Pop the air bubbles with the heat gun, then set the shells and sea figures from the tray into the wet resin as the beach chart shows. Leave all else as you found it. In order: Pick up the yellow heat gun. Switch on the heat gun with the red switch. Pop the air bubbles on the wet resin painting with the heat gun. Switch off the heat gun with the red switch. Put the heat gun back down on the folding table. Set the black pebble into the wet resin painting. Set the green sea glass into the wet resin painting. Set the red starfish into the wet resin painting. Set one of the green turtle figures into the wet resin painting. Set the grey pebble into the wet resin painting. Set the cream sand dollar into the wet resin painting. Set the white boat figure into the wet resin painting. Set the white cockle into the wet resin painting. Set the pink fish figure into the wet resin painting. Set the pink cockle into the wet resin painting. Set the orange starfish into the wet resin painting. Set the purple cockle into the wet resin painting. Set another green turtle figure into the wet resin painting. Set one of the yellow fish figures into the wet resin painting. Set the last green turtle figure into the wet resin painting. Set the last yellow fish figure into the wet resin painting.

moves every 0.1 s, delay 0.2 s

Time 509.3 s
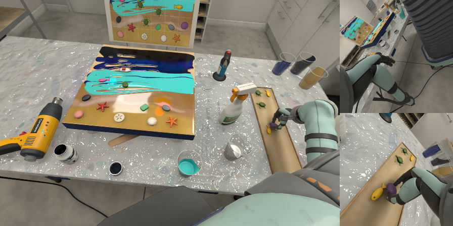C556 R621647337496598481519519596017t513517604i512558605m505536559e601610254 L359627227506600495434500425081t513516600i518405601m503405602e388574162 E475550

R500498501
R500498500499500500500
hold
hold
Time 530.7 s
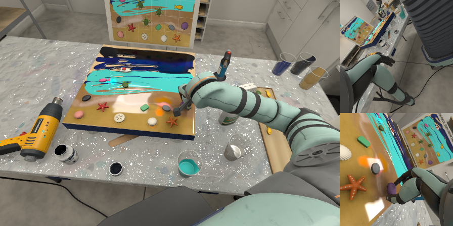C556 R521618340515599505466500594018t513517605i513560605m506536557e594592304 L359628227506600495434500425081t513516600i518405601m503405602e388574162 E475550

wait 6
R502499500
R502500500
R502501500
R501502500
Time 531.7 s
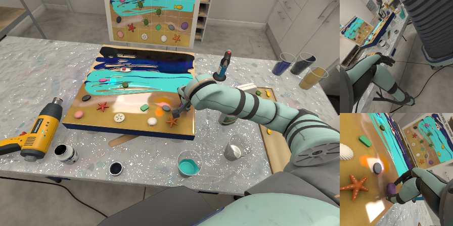C556 R520619339515599505466500594018t513517605i513560605m506536557e594593303 L359628227506600495434500425081t513516600i518405601m503405602e388574162 E475550

R501502500
R502502500
R502502500
R502501500
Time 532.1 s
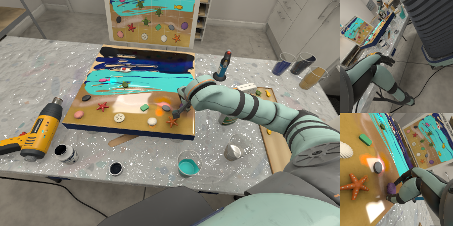C556 R520621340515599505466500594018t513517605i513560605m506536557e594593303 L359628227506600495434500425081t513516600i518405601m503405602e388574162 E475550

R502501500
hold
hold
hold
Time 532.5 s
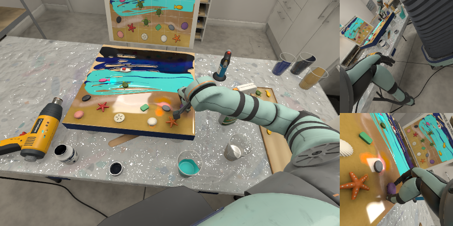C556 R521622340515599506466500594018t513517605i513560605m506536557e594594302 L359628227506600495434500425081t513516600i518405601m503405602e388574162 E475550

Rt500502500i500498500
Rt500499500i500499500
Ri500501500
Rt500498500i500502500
Rt500498500i500503500
Rt500497500i500503500
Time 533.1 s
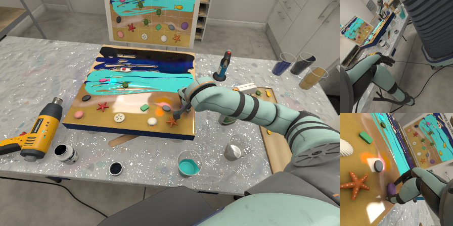C556 R521622340515599505466500594020t512516605i513561605m506536557e595594302 L359628227506600495434500425081t513516600i518405601m503405602e388574162 E475550

Rt500495500i500505500m500500502
Rt500496500m500500504
Rm500500504
Rm500500503
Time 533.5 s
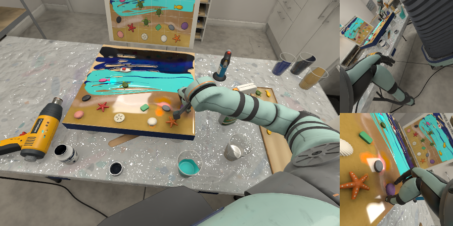C556 R521622340515599505466500594026t512512605i513566605m506536558e595594302 L359628227506600495434500425081t513516600i518405601m503405602e388574162 E475550

hold
hold
R502492500t500502500i500499500m500500501
R504484502t501505499i501495499m500500499
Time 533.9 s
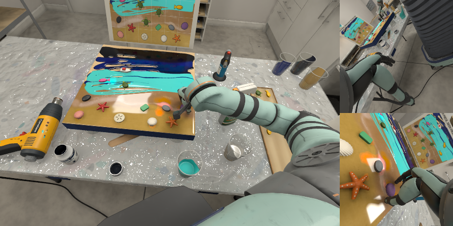C556 R521622340515599505466500594028t512511605i513567605m506536562e595594302 L359628227506600495434500425081t513516600i518405601m503405602e388574162 E475550

R509477506500499499500t500502500i500498500m500500501
R515471509501497499500t500502500i500499500
R521465512501495499500t500504500i500497500m500500499
R525462515500494499500t500501500i500499500m500501500
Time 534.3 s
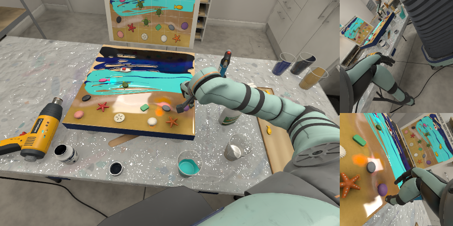C556 R523614342515599506465500594024t513514605i513564605m506536562e596590304 L359628227506600495434500425081t513516600i518405601m503405602e388574162 E475550

R527464520500493499500t500504500i500496500m500500499
R529469524501493499500t500500499i500501500m500500501e519479493
R531476528501494498500t500499500i500501500
R532482532501494498500t500499500
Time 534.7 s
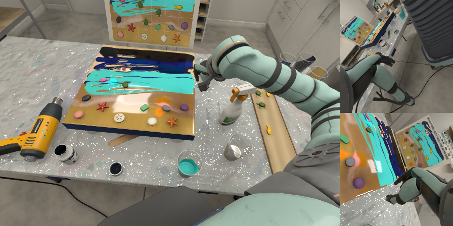C556 R534599350516598508456500590020t513516605i513562605m506536562e605577305 L359627227506600495434500425081t513516600i518405601m503405602e388574162 E475550

R535487533501495499500e508498490
R537491531501496499500
R539493527501496499500
R542494524502496499500e506504491
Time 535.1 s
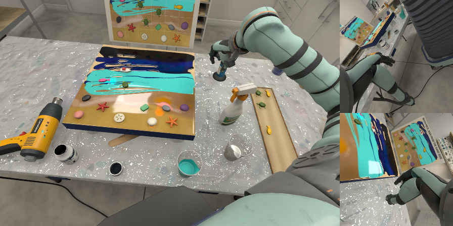C556 R551592366517598510447500585022t513516604i513563605m506536562e611573300 L359628227506600495434500425081t513516600i518405601m503405602e388574162 E475550

R546495519502496498500
R549497513501496498500
R550498508501496499500e507505486
R550500504501497499500
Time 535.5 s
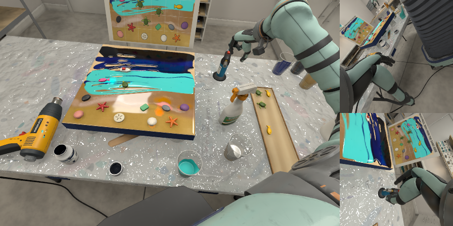C556 R571589374517598513442500581021t513516604i513563605m506536562e615573294 L359627227506600495434500425081t513516600i518405601m503405602e388574161 E475550

R549502501501497498500
R548504499500497498500
R546510500500497498500e501509491
R544515502501497499500
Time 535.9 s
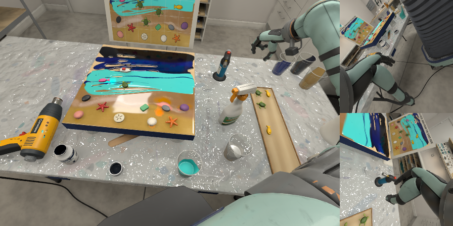C556 R590590376517597515438499578021t513516604i513563605m506536562e617575289 L359627227506600495434500425081t513516600i518405601m503405602e388574162 E475550

R542520503500497499500
R540524504500497498500
R537529504501497498500
R533534504501497498500
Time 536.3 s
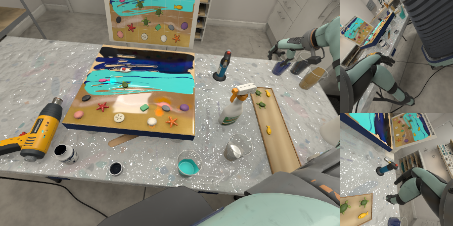C556 R612600377517597516433499575021t513516604i513563605m506536562e616580287 L359627227506600495434500425081t513516600i518405601m503405602e388574162 E475550

R522539506500497498500
R511543507500497499500
R500546506500497499500
R492546506501497498500
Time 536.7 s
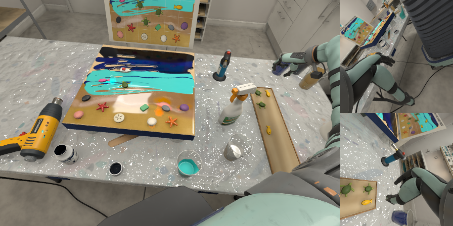C556 R622614380517597518430499572021t513516604i513563605m506536562e613583289 L359627227505600495434500425081t513516600i518405601m503405602e387574162 E475550

R489541506501498498500
R490534505501498499500
R493525502
R497515500
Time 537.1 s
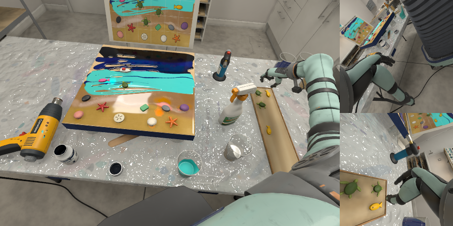C556 R619636383517597520427499568021t513516604i513563605m506536562e605592293 L359627227506600495434500425081t513516600i518405601m503405602e388574162 E475550

R499507499
hold
hold
hold
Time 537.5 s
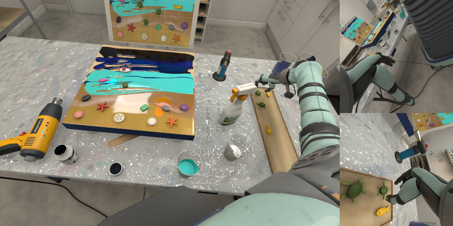C556 R618640383518596520427499568021t513516604i513563605m506536562e603593293 L359627227505600495434500425081t513516600i518405601m503405602e388574162 E475550

hold
hold
R500498499
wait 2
R500500500500499500500
R500501500
R500502500500499500500
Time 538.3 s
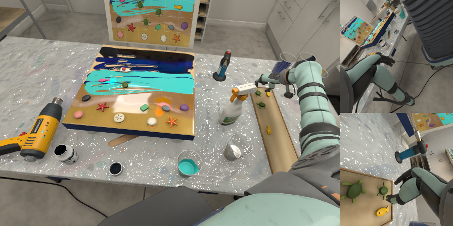C556 R618641383518596520426500568021t513516604i513563605m506536562e603593294 L359627227506600495434500425081t513516600i518405601m503405602e388574162 E475550

R501504500500498500500
R502506501
R501507501500499500500
R500508501500498500500
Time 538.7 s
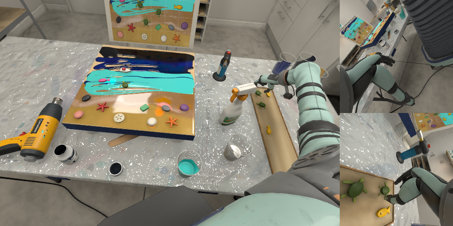C556 R618643384517596520425500566021t513516604i513563605m506536562e602592296 L359627227505600495434500425081t513516600i518405601m503405602e388574162 E475550

R501508500
R500506500
R500504500
R501503499
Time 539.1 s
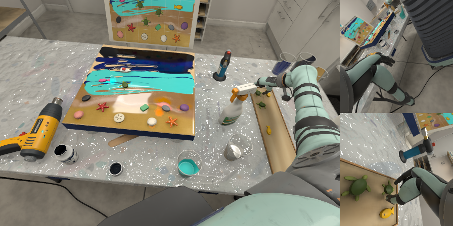C556 R618647384517596520424500565021t513516604i513563605m506536562e600592298 L359627227505600495434500425081t513516600i518405601m503405602e388574161 E475550

R500502499
hold
hold
hold
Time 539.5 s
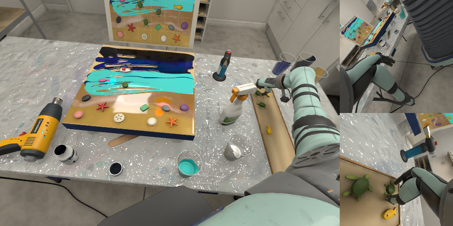C556 R618648384517596520424500565022t513515604i513563605m506536562e600592299 L359627227506600495434500425081t513516600i518405601m503405602e388574162 E475550

hold
Rt500503500i500498500
R501499499t500505500i500496500
Rt500505500
Rt500505500i500496500
Rt501505500i500496500
Ri500496500
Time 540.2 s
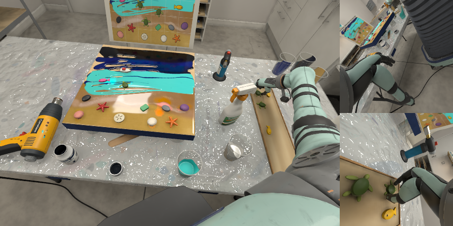C556 R618648384517596520424500565017t512519605i513560605m506536562e600592299 L359628227506600495434500425081t513516600i518405601m503405602e388574162 E475550

Rt501505500i500496500
Rt500505500i500495500
Rt500503500i500499500
Rt501504499i501496499m500500499
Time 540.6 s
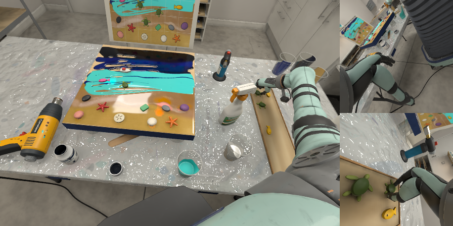C556 R618648384517596520424500565011t512523605i513556605m506536562e600592299 L359628227506600495434500425081t513516600i518405601m503405602e388574162 E475550

Rt501505498i501495498m500500497
Rt501507498i501493498
Rm500500497
Rm500500497
hold
R501498499
R501497499m500501498
R501495499
R501493499
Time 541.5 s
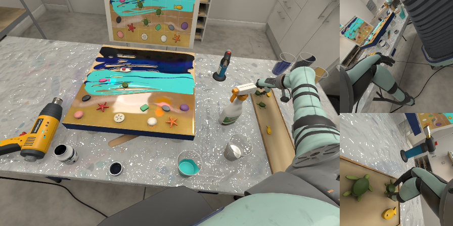C556 R618648384517596520424500565010t512524604i513555605m506537557e600592298 L359627227506600495434500425081t513516600i518405601m503405602e388574162 E475550

R501493499
R500494499
R500495500
hold
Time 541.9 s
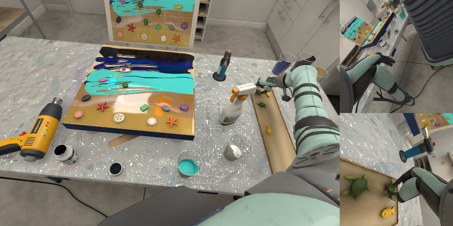C556 R619646384517596520424500565010t513524604i513555605m506538556e601592298 L359627227505600495434500425081t513516600i518405601m503405602e388574162 E475550

hold
hold
R500496499
R500493499
R501490499
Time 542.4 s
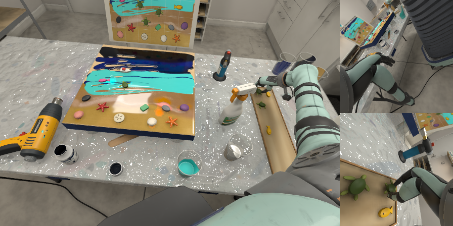C556 R618645384517596520424500565010t513524604i513555605m506538556e601592297 L359627227505600495434500425081t513516600i518405601m503405602e388574162 E475550

R501486498
R502482498
R503480497500501501500
R504479497
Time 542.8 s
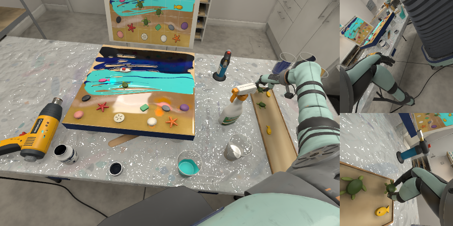C556 R619641384517596520424500565010t513524604i513555605m506538556e603591296 L359627227506600495434500425081t513516600i518405601m503405602e388574161 E475550

R505478497500502500500
R505478497e505497497
R505478497500501500500
R505479497500502500500
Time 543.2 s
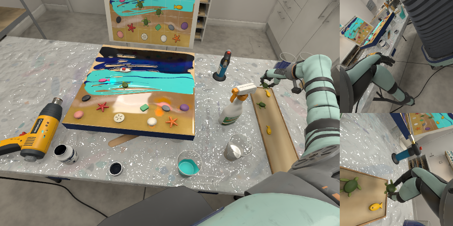C556 R620632383517596520425500567010t513524604i513555605m506538556e606589294 L359627227505600495434500425081t513516600i518405601m503405602e388574162 E475550

R505479497500502500500
R502478497500502501500
R500477497500502501500
R496478497500502500500
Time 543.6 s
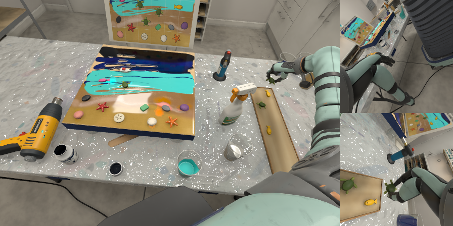C556 R622624382518596519427500568010t513524604i513555605m506538556e608587293 L359627227506600495434500425081t513516600i518405601m503405602e388574162 E475550

R493478497500502500500
R490480497500502500500
R486482498500502500500
R484485498500503501500
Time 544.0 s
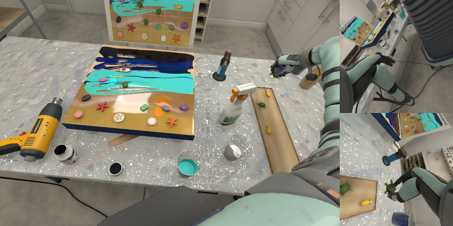C556 R620613381518597519430500571010t513524604i513555605m506538556e612585290 L359627227505600495434500425081t513516600i518405601m503405602e388574162 E475550

R483487498
R482487499500501500500
R482487499500502500500
R482489498
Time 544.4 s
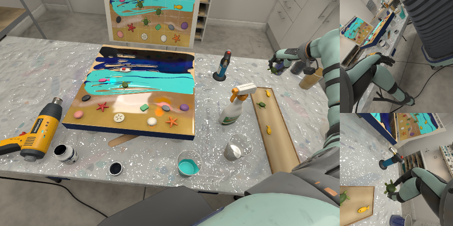C556 R614608381519597518432499573010t513524604i513555605m506538556e613584289 L359627227505600495434500425081t513516600i518405601m503405602e388574162 E475550

R482490498500502501500
R481491499500502501500
R480492500500502500500e497502503
R480493500500502500500
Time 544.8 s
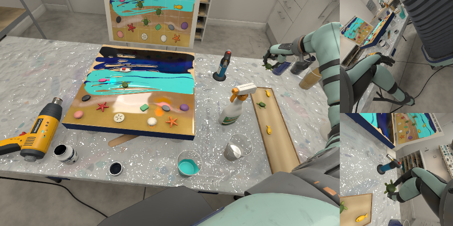C556 R604603380519597517435500576010t513524604i513555605m506538556e613583289 L359627227505600495434500425081t513516600i518405601m503405602e388574162 E475550

R479494499
R479494499500501501500
R479495500500502501500
R479496500501502500500
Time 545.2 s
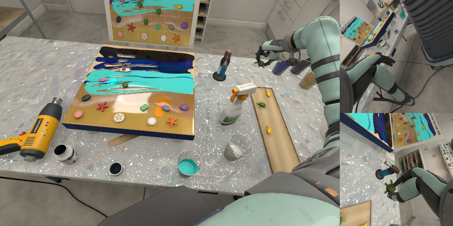C556 R596601381520596517436500577010t513524604i513555605m506538556e613583290 L359627227506600495434500425081t513516600i518405601m503405602e388574161 E475550

R480497500501502500500
R479497500500502501500
R479497501
R479498500500502500500
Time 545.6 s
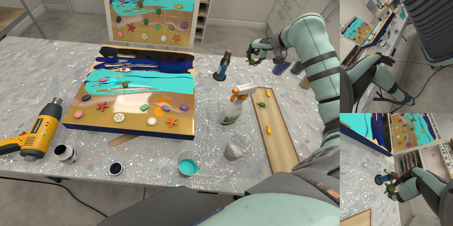C556 R587600381521596517439499579010t513524604i513555605m506538556e611583292 L359627227505600495434500425081t513516600i518405601m503405602e388574162 E475550

R479498499e493503507
R480497498500502500500
R481498498
R483498499500501501500
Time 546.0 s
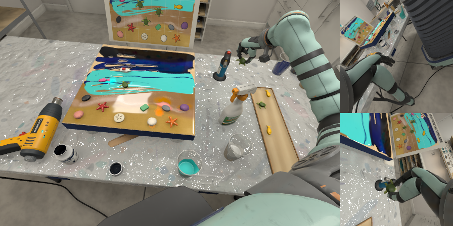C556 R576599381521596516441500581010t513524604i513555605m506538556e609583296 L359627227505600495434500425081t513516600i518405601m503405602e388574161 E475550

R487499499500501501500
R491499499
R494498499
hold
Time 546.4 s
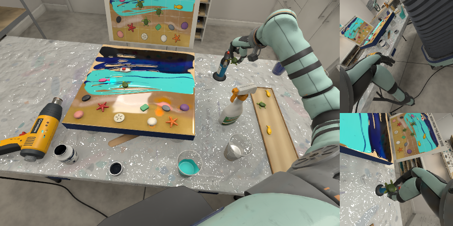C556 R569599381521597515443500582010t513524604i513555605m506538556e607584298 L359627227506600495434500425081t513516600i518405601m503405602e388574161 E475550

R500499499
hold
hold
R498498499501501500500
R495497499501502500500
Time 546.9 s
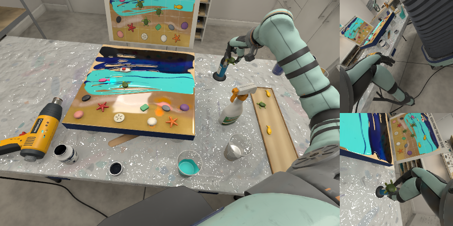C556 R567599381521597515443500582010t513524604i513555605m506538556e606584298 L359627227506600495434500425081t513516600i518405601m503405602e388574161 E475550

R492497499
R488498498500501500500
R484499497500502500500
R482499497
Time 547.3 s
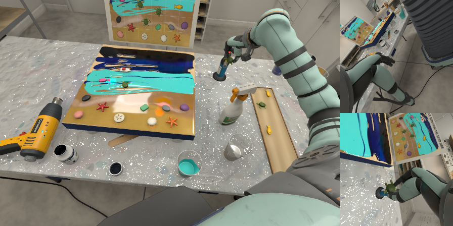C556 R564599381521596515445499583010t513524604i513555605m506538556e606584299 L359627227506600495434500425081t513516600i518405601m503405602e388574161 E475550

R480498497500501500500
R479499497500502500500e488504509
R480499496500502500500
R480500495500502500500
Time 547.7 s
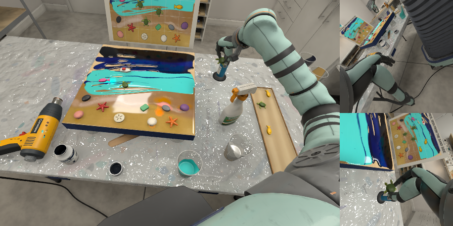C556 R555599380522596514447500585010t513524604i513555605m506538556e601584303 L359627227505600495434500425081t513516600i518405601m503405602e388574161 E475550

R480500494
R480500494500502501500
R480501494
R480501493500502500500t500502500i500499500
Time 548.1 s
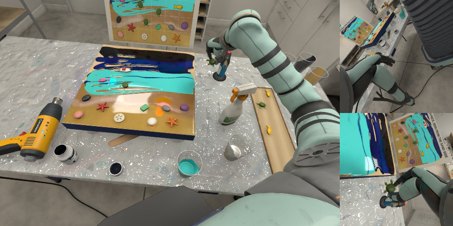C556 R547599378523596514449500586006t513526604i513553604m506537556e598585306 L359627227506600495434500425081t513516600i518405601m503405602e388574161 E475550

R480501492500502500500t499497501i499503501m500499507
R506498501500499500500t499500501i499501501
Rt500502501i500500501
Ri500498501
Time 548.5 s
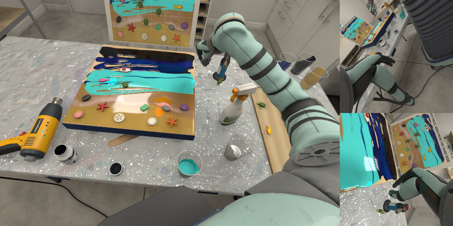C556 R541600376523596513451500587004t513528604i513552605m506536561e595586308 L359628227506600495434500425081t513516600i518405601m503405602e388574161 E475550

Rt500504500i500497500
Rt500505500i500496500
Ri501495500
Rt500504500
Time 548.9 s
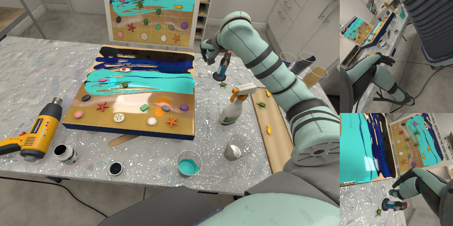C556 R542600377523596513451500587000t513532604i513549605m506536562e596586308 L359627227506600495434500425081t513516600i518405601m503405602e388574161 E475550

Rt500503500i501495500
Rt500501500 B496493498
Rt500505498i500494498m500500499 B489481495
Rt501507498i501493498m500500497 B481468493
